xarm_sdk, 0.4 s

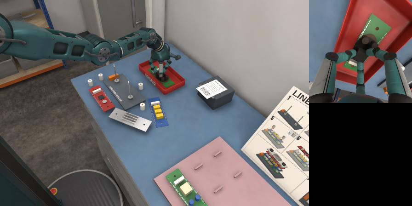R 667 125 29, -1 0 -100, -100 2 1, 30, tips 0 -21 152, 22 13 151, -20 12 152. Base. Camera 144 -613 790, 37 56 -74, 83 -56 -1
arm.set_servo_cartesian([666.9, 125.3, 28.7, 179.6, -0.2, -91.4])
arm.set_gripper_position(173)
arm.move_thumb(0.0, -21.3, 151.8)
arm.move_index(22.0, 12.7, 151.3)
arm.move_middle(-20.3, 11.7, 151.6)
base.move(0.0, 0.0, 0.0)

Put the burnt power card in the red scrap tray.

arm.set_servo_cartesian([667.3, 125.4, 26.3, 179.8, -0.2, -91.4])
arm.set_gripper_position(153)
arm.move_thumb(0.0, -22.2, 151.8)
arm.move_index(22.0, 12.7, 152.3)
arm.move_middle(-20.3, 11.7, 152.6)
